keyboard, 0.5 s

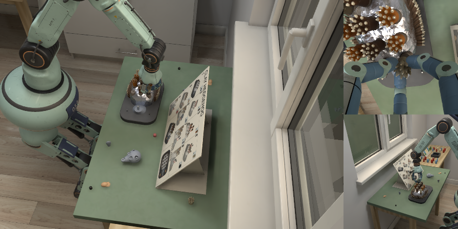R -78 1089 1022, -12 97 19, 53 23 -82, 13, tips 0 -12 144, 15 8 145, -13 7 145. Base. Camera 1210, 2 78 63, 100 -2 0

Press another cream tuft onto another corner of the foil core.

> a2 f1 k3 l3 x13 thumb 0 -2 1 index 2 2 1 middle -3 3 2
